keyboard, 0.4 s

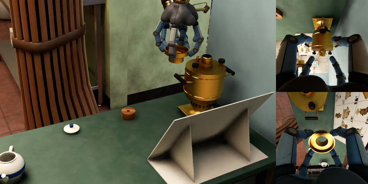R 158 546 1317, 0 100 0, -35 0 -94, 84, tips 0 -52 178, 51 0 178, 0 52 178, -52 0 178. L 218 640 1618, 30 68 -67, 44 53 73, 95, tips 0 57 179, 57 0 178, 0 -57 179, -57 0 179. Base. Camera 908, 1 48 88, 100 -3 0

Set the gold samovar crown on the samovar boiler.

R> d64 r2 w59 x15 L> x1
